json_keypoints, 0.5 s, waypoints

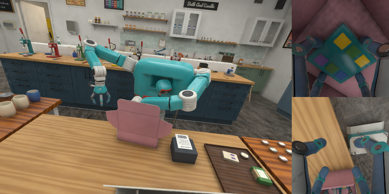R 310 -369 956, 0 0 -100, -59 81 1, 66, tips 0 -40 123, 39 0 123, 0 40 123, -40 0 123. L 364 -100 820, 0 0 -100, -100 -6 0, 85, tips 0 51 124, 48 0 123, 0 -47 123, -51 0 123. Base. Camera 1019 99 1387, -89 -20 -41, -26 96 9
{"right": {"points": [310.5, -369.8, 1076.2, 335.5, -404.2, 955.9, 284.6, -334.3, 956.4], "thumb": [0.0, -39.8, 123.2], "index": [39.2, 0.0, 123.3], "middle": [0.0, 40.0, 123.2], "ring": [-40.0, 0.0, 123.4]}, "left": {"points": [364.2, -99.9, 940.0, 311.8, -102.8, 820.0, 416.6, -96.8, 820.0], "thumb": [0.0, 51.3, 123.7], "index": [47.8, 0.0, 123.4], "middle": [0.0, -47.1, 123.4], "ring": [-50.6, 0.0, 123.4]}, "base": [0.0, 0.0, 0.000]}

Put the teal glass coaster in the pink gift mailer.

{"right": {"points": [310.7, -369.8, 1076.4, 335.6, -404.1, 956.1, 284.7, -334.3, 956.6], "thumb": [0.0, -39.4, 123.1], "index": [38.8, 0.0, 123.2], "middle": [0.0, 39.3, 123.2], "ring": [-39.4, 0.0, 123.4]}, "left": {"points": [363.7, -99.5, 936.6, 318.7, -102.1, 816.6, 408.9, -97.0, 816.7], "thumb": [0.0, 42.3, 123.6], "index": [33.2, 0.0, 122.2], "middle": [3.0, -33.1, 121.9], "ring": [-35.1, 0.0, 123.1]}, "base": [-0.2, 0.0, 0.000]}
